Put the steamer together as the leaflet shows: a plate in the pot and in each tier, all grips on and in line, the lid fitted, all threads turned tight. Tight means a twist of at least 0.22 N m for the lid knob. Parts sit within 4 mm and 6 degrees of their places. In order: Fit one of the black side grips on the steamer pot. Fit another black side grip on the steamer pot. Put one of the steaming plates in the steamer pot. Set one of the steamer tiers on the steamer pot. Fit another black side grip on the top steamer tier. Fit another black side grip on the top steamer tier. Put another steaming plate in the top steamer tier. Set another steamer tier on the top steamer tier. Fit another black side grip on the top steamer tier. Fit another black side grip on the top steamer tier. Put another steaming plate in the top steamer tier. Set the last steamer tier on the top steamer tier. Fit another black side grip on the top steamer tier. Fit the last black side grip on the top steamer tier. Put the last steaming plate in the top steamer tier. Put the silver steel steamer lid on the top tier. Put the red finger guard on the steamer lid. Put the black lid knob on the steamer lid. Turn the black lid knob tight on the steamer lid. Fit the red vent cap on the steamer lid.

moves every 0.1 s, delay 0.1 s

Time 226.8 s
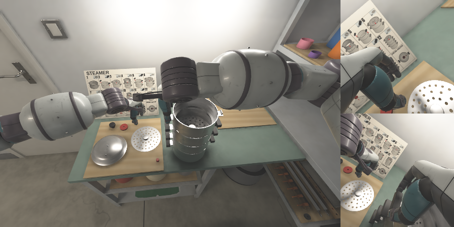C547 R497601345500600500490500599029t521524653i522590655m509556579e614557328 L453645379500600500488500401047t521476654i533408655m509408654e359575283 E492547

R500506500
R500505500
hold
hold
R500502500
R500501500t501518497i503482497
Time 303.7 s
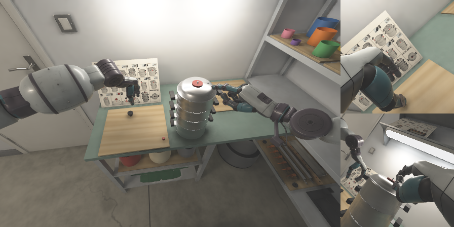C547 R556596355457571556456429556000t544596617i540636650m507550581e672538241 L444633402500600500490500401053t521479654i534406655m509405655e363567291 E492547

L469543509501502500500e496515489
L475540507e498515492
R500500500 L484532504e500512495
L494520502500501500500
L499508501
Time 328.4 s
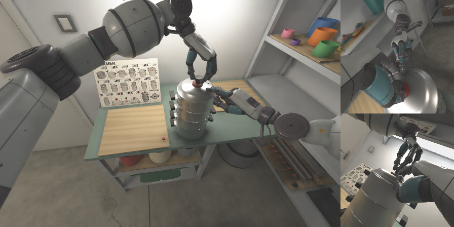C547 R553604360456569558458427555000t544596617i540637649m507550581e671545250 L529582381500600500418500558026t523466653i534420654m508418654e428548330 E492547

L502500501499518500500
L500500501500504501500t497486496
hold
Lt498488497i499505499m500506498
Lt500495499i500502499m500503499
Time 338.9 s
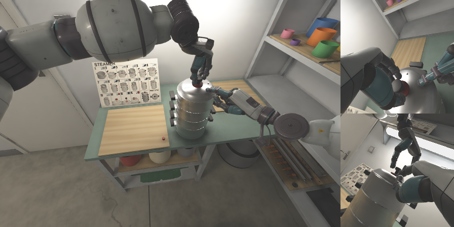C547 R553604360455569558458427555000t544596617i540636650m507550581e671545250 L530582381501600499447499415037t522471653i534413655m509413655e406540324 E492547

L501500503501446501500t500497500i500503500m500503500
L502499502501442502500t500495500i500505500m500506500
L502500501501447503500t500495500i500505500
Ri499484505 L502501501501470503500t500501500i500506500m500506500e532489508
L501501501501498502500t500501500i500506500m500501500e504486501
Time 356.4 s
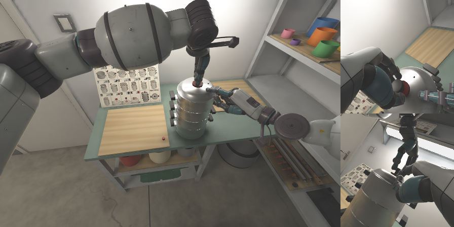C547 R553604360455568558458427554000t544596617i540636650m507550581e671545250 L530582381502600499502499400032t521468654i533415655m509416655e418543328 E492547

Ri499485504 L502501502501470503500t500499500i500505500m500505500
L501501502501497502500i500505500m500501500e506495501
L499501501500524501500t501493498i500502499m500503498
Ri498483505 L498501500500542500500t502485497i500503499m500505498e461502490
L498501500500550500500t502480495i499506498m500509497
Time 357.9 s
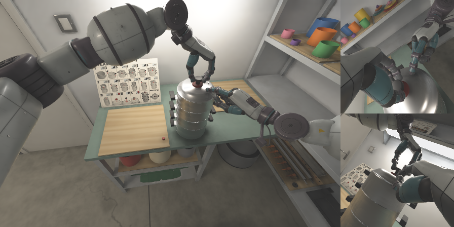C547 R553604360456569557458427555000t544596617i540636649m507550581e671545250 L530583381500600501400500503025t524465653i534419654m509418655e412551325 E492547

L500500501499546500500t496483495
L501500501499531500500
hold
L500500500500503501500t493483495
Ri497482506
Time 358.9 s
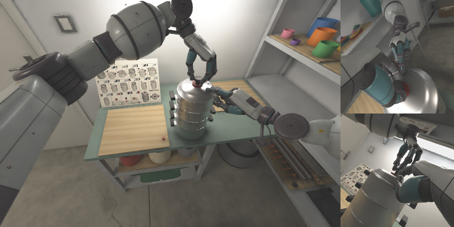C547 R553604360455569558458427554000t544596617i540636650m507550581e671545250 L529582381500600500410501544028t526467654i534419654m508417655e424553329 E492547

L501501501500500500500t500501500i500498500
R502506501 L501501501500497500500t500502500i500496500m500497500
R502498501 L500501501500481500500t498507500i500494500m500493500e479497495
R503489500i499483504 L500501501500465501500t496508500i500493500
R507483493 L499499500500457500500t496506500m501496500
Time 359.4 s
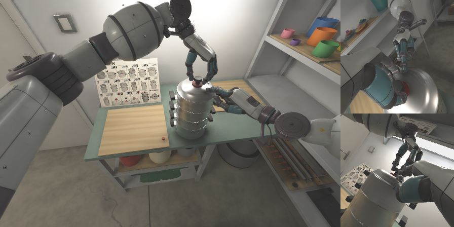C547 R553602360456569557458428555000t544596617i539628652m507550581e671544248 L529583381499600499402499521041t524473653i534412654m508411655e417551326 E492547

R512483484i499492502 L500500499500457499500t497502500e463488489
R514486481i500505499 L500499499501458499500t499499500
R513491484i501512497 L501499499501459499500
R510496489i501513496 L501501499501465499500e486492495
R505498495i501509497 L501501501501479499500
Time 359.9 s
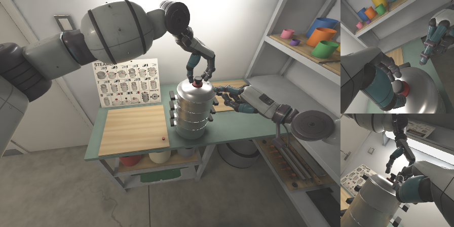C547 R559596353457570557457429556000t544596617i540631651m507550581e673536238 L530583381500600500413499451044t522474653i534410654m509410655e404544323 E492547

R501500499
Ri500502499 L500501501
hold
hold
hold
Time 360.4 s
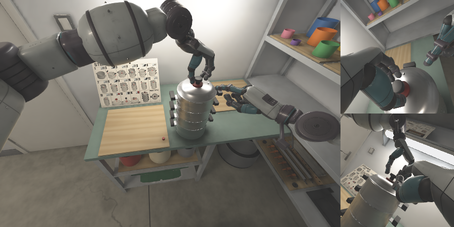C547 R559596352457571556457429556000t544596617i540636649m507550581e673535237 L530583381500600500416500446044t522474653i534410654m509410655e404544323 E492547

L500501499
hold
hold
hold
R506498504499503499500 L500490500
R513497509498506499500 L500480500
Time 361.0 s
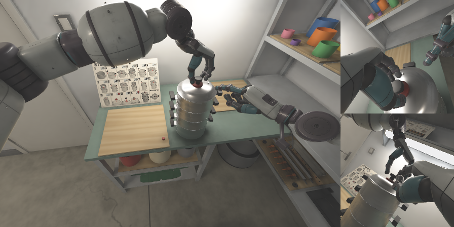C547 R559596352457571556457429556000t544596617i540636649m507550581e673535237 L530583381500600500416500446044t522474653i534410654m509410655e404544323 E492547

R522506515497510498500 L500476500
R529518519496513498500 L501481499
R533526522496516497500 L500489500
R533528523496516497500
R532530522495516497500
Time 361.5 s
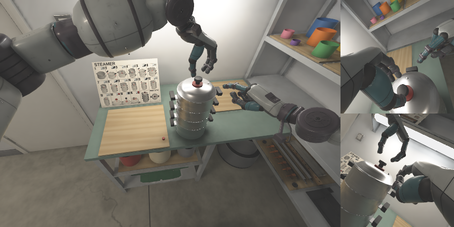C547 R574604363473576559469435570000t544596617i540636649m507550581e672535239 L530574381500600500416500446044t522474653i534410654m509410655e404540323 E492547

R532530522495517498500
R531530521495517498500
R528530519495515498500
R520526514497511498500
R512521508498507499500
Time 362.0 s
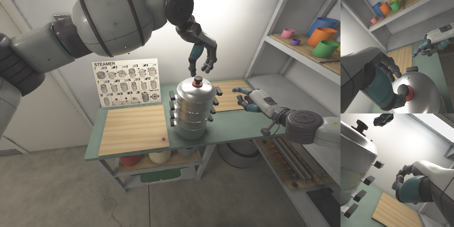C547 R589618372489581557486442580000t544596617i540636649m507550581e672542246 L530574381500600500416500446044t522474653i534410654m509410655e405540323 E492547

R505512504
hold
R500500500
hold
hold
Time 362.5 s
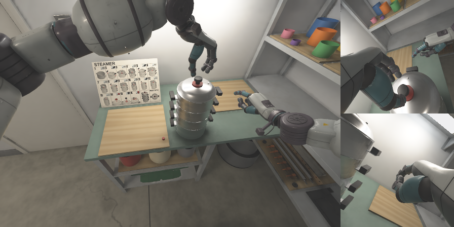C547 R591622373492582557489443581000t544596617i540636649m507550581e671543247 L530574381500600500416500446044t522474653i534410654m509410655e405540323 E492547

hold
L500500501
L500500501
L500500501
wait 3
Lt499501500i499498501m500501499
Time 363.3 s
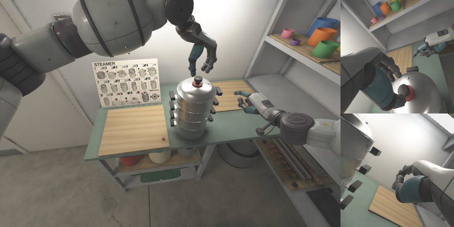C547 R591622373492582557489443581000t544596617i540636649m507550581e671543247 L530574381500600500416500446044t522474653i534409655m509410654e405540323 E492547

Lt499509501i497488502m499512493
Lt499523502i493476502m498530472
Lt500533500i491470499m499530455
Lt501527497i492476496m499520453
Lt501517497i495486496m500505473
Lt500507498i497495498m501501487
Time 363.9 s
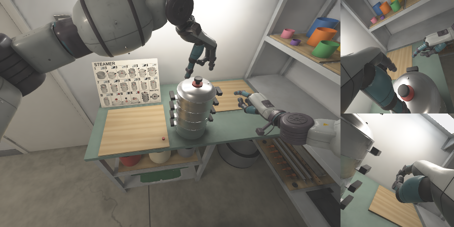C547 R591622373492582557489443581000t544596617i540636649m507550581e671543247 L530574381500600500416500446079t522509653i524375655m508445602e405540323 E492547

Lm501501494
Lm501501496
hold
L494498497500498500500t500496501i500504501
L484494491500495500500t500492501i500507501
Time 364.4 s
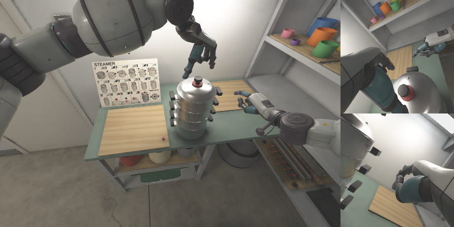C547 R591622373492582557489443581000t544596617i540636649m507550581e671543247 L530574381500600500416500446084t521514652i522372653m509446593e404540323 E492547

L471488484500491500500t500490501i500509501
L461484479500487500500t500489500i500507499e463485482
L455481476499485500500t500490500i500504498e459483478
L454481475499485500500t500490500i500503498e458484475
L454484474499485501500t500490500i500504499
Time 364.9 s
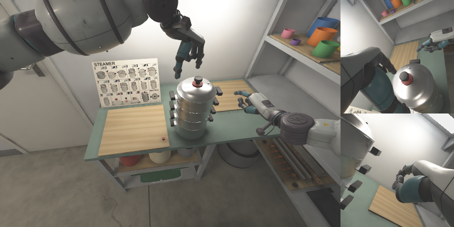C547 R591622373492582557489443581000t544596617i540636649m507550581e672543247 L512566372501600500429501430060t522497653i522388655m509446593e385534313 E492547

L453487475499484501500t500489500i499507500
L456500476499484501500t500489500i500510500
L461518479499485501500t500490500i500511500
L472537485499485501500t500491500i500511500e479512483
L485549493499485501500t500491500i500510500e489517492
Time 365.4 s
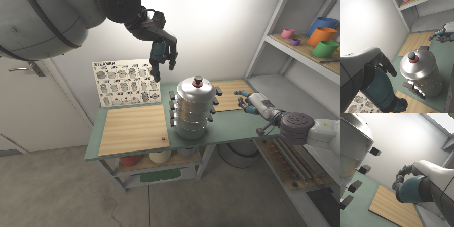C547 R591622373492582557489443581000t544596617i540636649m507550581e672543247 L491567360501600500451501413037t522481653i522401655m509446593e368535300 E492547

L496554498499485501500t500491500i501510500e500522501
L501556500499484501500t500501500i500501500e505526506
L501556499500484501500t500498499i500506499m500500499e508527507
L500557499500485500500t500501500i500502500m499500500e509529506
L500555500501487500500t500496500i500504500m500500501e509529505
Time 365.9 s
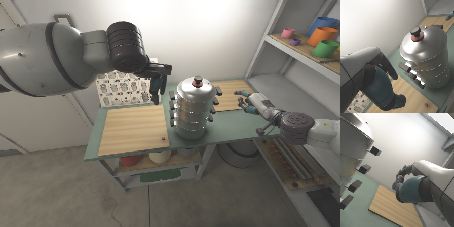C547 R591622373492582557489443581000t544596617i540636649m507550581e671543247 L488595358500600500477500403025t521474653i522411654m509446592e370548301 E492547

L500556500500491501500i500503500m500500501e509531504
L501556500500496501500t500496500i500503500e506532500
L501556500t500495499i501506499m500500498e503531497
L500556499501500500500t499500500i500501500m500499500e503530496
L500556499t500499500i500501500e503530495
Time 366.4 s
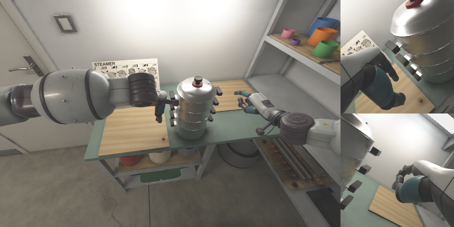C547 R591622373492582556489443581000t544596617i540636649m507550581e671543247 L488626359500600499487499401017t521469653i523417654m508446592e373563301 E492547

L500555499t501494499i501506499m500500498e504530495
L500554500t500499500i500501500m500501500e505529494
L500549499t500502501i500497501m500500501e504527494
L500536501i499495501e504519495
L500524500e502513497
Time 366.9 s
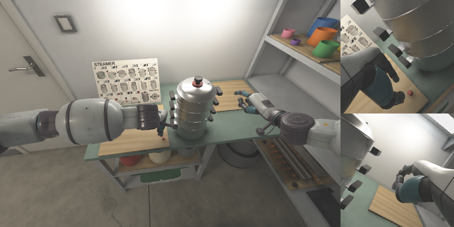C547 R591622373492582557489443581000t544596617i540636649m507550581e671543247 L488650359500600500487500401017t521469653i523416655m509446593e375577299 E492547

hold
L500503499
hold
hold
L501508502
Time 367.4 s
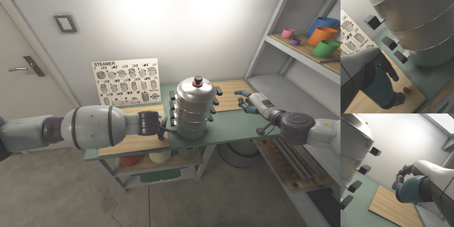C547 R591622373492582557489443581000t544596617i540636649m507550581e671543247 L488654359500600500487500401019t521470654i523415655m509445593e375578299 E492547

L503515503
L503521503
L502519502e505509500
L500516501e503506499
L500511500e502505499
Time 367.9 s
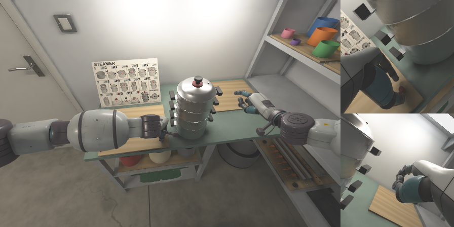C547 R591622373492582557489443581000t544596617i540636649m507550581e671543247 L489662360500600500487500401019t521470654i523415655m509445593e378582299 E492547

L500506499e501503499
hold
hold
Lt500496500i500502500
Lt500493500i501505500
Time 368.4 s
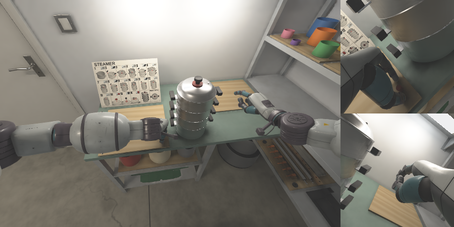C547 R591622373492582557489443581000t544596617i540636649m507550581e671543247 L489664360500600500487500401019t521469654i522415655m509445593e378583299 E492547

Lt500493500
Lt500494500i501506500
Lt500495500i501506500
Lt500495500i501506500
Lt500495500i501507500
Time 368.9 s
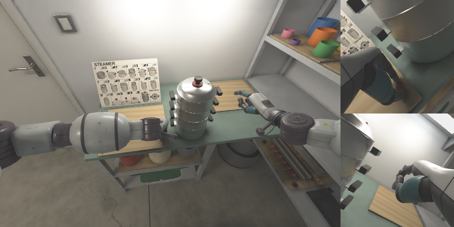C547 R591622373492582557489443581000t544596617i540636649m507550581e671543247 L489664360500600501487501401005t522459654i524421656m509445593e378583299 E492547

Lt500495500i501507500
Lt500495499i501508499
Lt499499499i500505499
Lt500494498i501509497m500500499
Lt501489497i502514496m500501496
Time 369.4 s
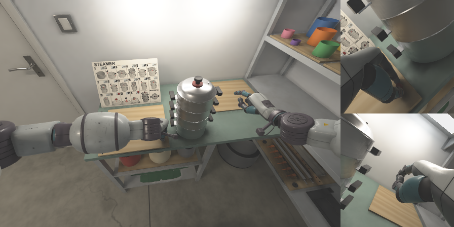C547 R591622373492582557489443581000t544596617i540636649m507550581e671543247 L489664360500600501487501401000t521456653i524425655m509445593e378583298 E492547

Lt502485495i503516495
Lt502485495m500500496
Lt502485495m500500496
Lm500500496
Lm500500496
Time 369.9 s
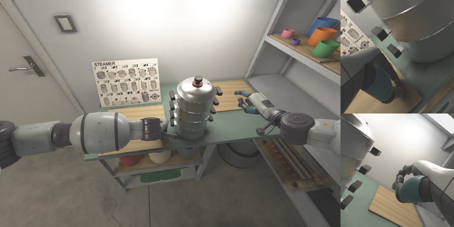C547 R591622373492582557489443581000t544596617i540636649m507550581e671543247 L489664360500600501487501401000t521455653i524426655m509446586e378583299 E492547

L500500500
L500489500t502486496m500500496
L500474500
L500457500m500500496e494477505
L500449500e494471507
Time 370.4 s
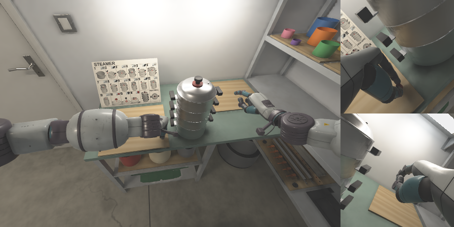C547 R591622373492582557489443581000t544596617i540636649m507550581e671543247 L489655360500600500487500401000t521455653i524426655m509446581e376579299 E492547

L500443500m500499498e494469507
L500443500499499500500e495470506
L500443501e497469507
L500443501499497500500e499469507
L500444500499495501500e501471508
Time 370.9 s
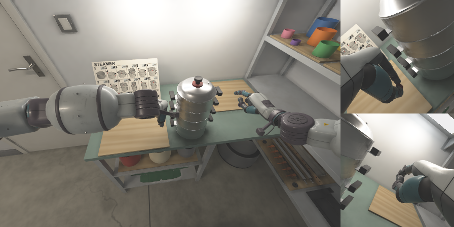C547 R591622373492582557489443581000t544596617i540636649m507550581e671543247 L489626360501600500489500401000t521455653i524426655m509445579e374564302 E492547

L500443501500494501500e504470509
L503444501500494500500e507470511
L507444503500493500500e512470514
L515446507499493501500t503485495e521471519
L523450511499493501500e530472523
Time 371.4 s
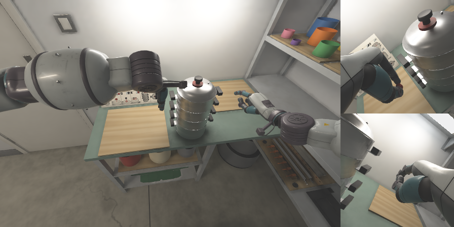C547 R591622373492582557489443581000t544596617i540636649m507550581e672543247 L492597361501600501501501400000t521455653i524426655m509445579e379549308 E492547

L533457515500493501500e539475527
L540465518500493501500e545479528
L545471521500493500500e552481528
L546475522500493500500e554482525
L547479521500493500500e556485523
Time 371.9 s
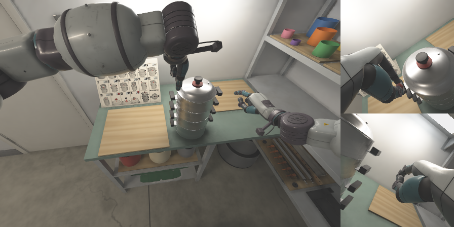C547 R591622373492582557489443581000t544596617i540636649m507550581e671543247 L512580370501600499513499401000t522455653i524425655m509445579e402538322 E492547

L547477522501493500500e556484519
L548480522501493500500e557485516
L548484521502493500500e557487513
L544503519501494500500e551498510
L537520517501495500500
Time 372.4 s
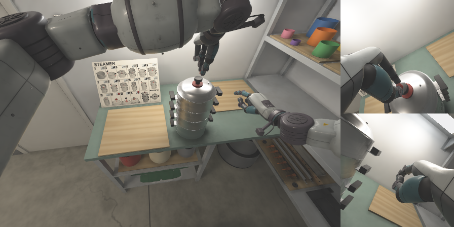C547 R591622373492582557489443581000t544596617i540636649m507550581e671543247 L536572381500600499525499403000t522455653i524425655m509445579e430532330 E492547

L522528511501496500500
L509527505
L500517501
hold
Lt504486496
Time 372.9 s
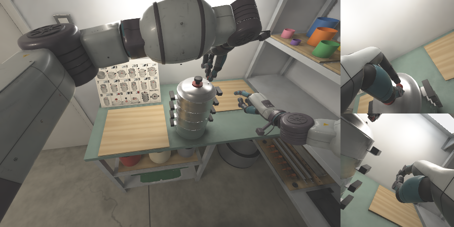C547 R591622373492582557489443581000t544596617i540636649m507550581e672543247 L542582384500600500529500404000t522455653i524425655m509445579e438538331 E492547

hold
hold
hold
L501505498
L501509496
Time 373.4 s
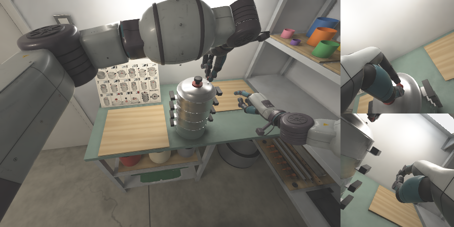C547 R591622373492582557489443581000t544596617i540636649m507550581e671543247 L542582383500600500529500404000t523455653i524426655m509445579e437538331 E492547

L501511496
L500508498
L500505500
hold
Lt501485495
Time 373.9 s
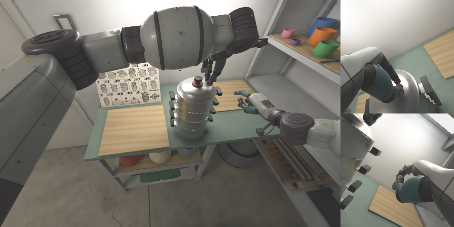C547 R591622373492582557489443581000t544596617i540636649m507550581e671543247 L542586382500600500529500404000t523455653i524426655m509445579e437540331 E492547

hold
Lt502482494i502518494
L500501500t503473489i504527489m500500501
Lt503478492i504522492
L500501500t501493498i502507498m500499500
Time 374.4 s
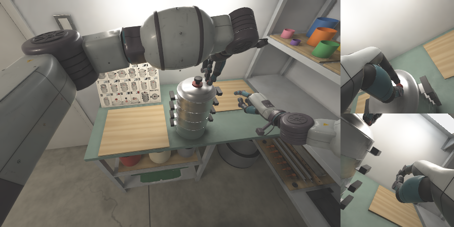C547 R591622373492582557489443581000t544596617i540636649m507550581e671543247 L542586382500600500529500404000t522454653i524426655m509445579e437540331 E492547

Lt500501500i501500500m500500499
Lt500501500i499499500
Lt500501500
Lt500501500i499499500
Lt501503500i500497500
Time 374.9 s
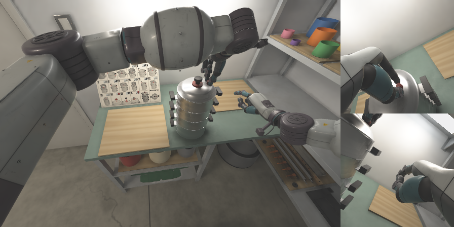C547 R591622373492582557489443581000t544596617i540636649m507550581e671543247 L542586382500600500529500404003t522457653i524423656m509445578e437540331 E492547

Lt500506500i499496499m500502503
Li500498499m500501505
Lt499502500i499500500m500502509
L500499500i500501500m500500506
L500495501i500502500m500500503e500494500
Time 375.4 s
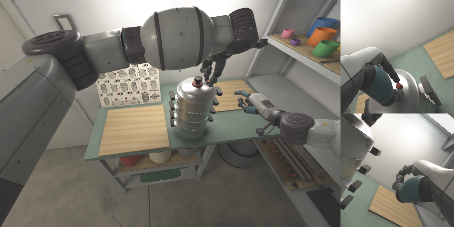C547 R591622373492582557489443581000t544596617i540636649m507550581e671543247 L542586382500600500529500404008t522462653i523421655m509447587e437540331 E492547

L500491502m500500503e500491500
L500488503m500500503
L501490502m500500503
L501494501m500500503
Lm500499502
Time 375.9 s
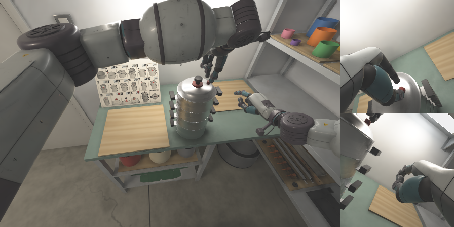C547 R591622373492582557489443581000t544596617i540636649m507550581e671543247 L542582383500600500529500404007t522462653i524422655m509447591e438537331 E492547

Lm500499502
Lt500496500i500504500
Lt500494500i501505500
Li501506500
Lt500495500i501506500
Lt499495500i500506500
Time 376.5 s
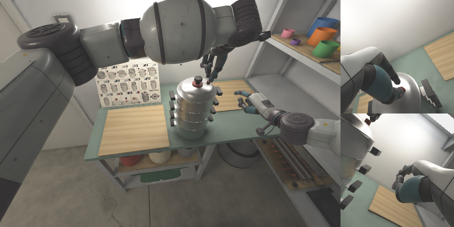C547 R591622373492582557489443581000t544596617i540636649m507550581e671543247 L542582383500600500529500404000t522456653i524428655m509446593e438537331 E492547

Lt499495500i500506500
Lt500495500
Lt501496499i501505499
Lt501487496i502514496m500500497
Lt501489496i502512496m500501496
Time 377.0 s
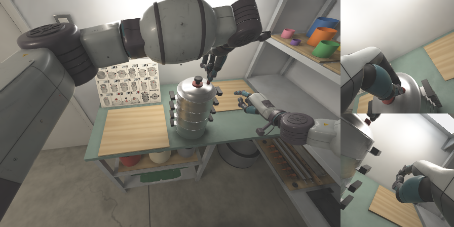C547 R591622373492582557489443581000t544596617i540636649m507550581e671543247 L542582383500600500529500404000t521451653i525434655m509446593e438537331 E492547

Lt501492498i501508498m500500496
Lt501496499i501503499m500500496
Lt501498499i501502499m500500496
Lt500499499i500498500m500500499
Lm500500503
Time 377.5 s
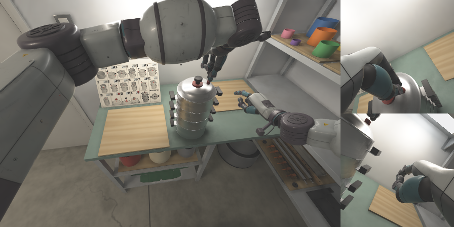C547 R591622373492582557489443581000t544596617i540636649m507550581e671543247 L542582383500600500529500404000t521453654i526436655m509446586e438537331 E492547

Lt500496499i500498500m500500505
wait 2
Lm500499501
Lt500497499
Lm500500501
hold
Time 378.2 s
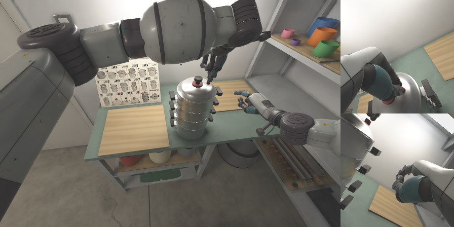C547 R591622373492582557489443581000t544596617i540636649m507550581e671543247 L542582383500600500529500404000t521453654i526437655m509446592e438537331 E492547

hold
L500504500
L500508500
L500511500i500497501
L500509500
Lt500492498i500503499
Lt503474490i504522490m500500497
